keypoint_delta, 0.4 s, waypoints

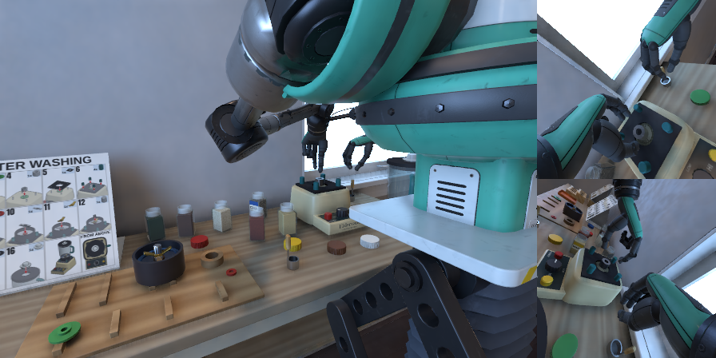R 306 193 942, -26 96 2, -96 -26 6, 10, tips 15 35 124, 21 59 125, 4 60 125, -12 60 122, -27 62 109. L 165 175 867, 0 100 0, -4 0 -100, 48, tips 15 -16 124, 24 -78 125, 6 -79 126, -10 -40 66, -21 -39 60. Base. Camera 343, -1 24 97, 100 3 0

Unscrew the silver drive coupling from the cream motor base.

R499500500505502500497499501t500500500i500500500m500500500r500500500l500500500 L500510499501500516499500488t501489499i500506499m500507498r499500500l500500500 B500500500
